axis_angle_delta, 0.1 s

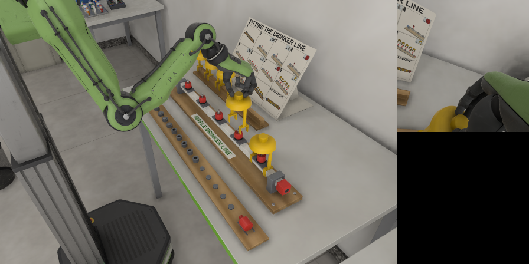R 509 -276 258, 0 0 -100, 90 -44 0, 21, tips 15 29 124, 23 64 125, 6 66 125, -10 42 58. Base. Camera 40 -964 786, 33 70 -63, 88 -47 -7

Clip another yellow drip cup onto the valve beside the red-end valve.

position: 0.2 0.0 -2.7; rotation: -0.24 -0.21 0.95 1.1; gripper: 0.6; thumb: 0.1 0.7 -0.1; index: 0.0 -0.4 -0.1; middle: 0.0 -0.3 -0.1; ring: 0.0 -0.1 0.1
base: 0.0 0.0 0.0
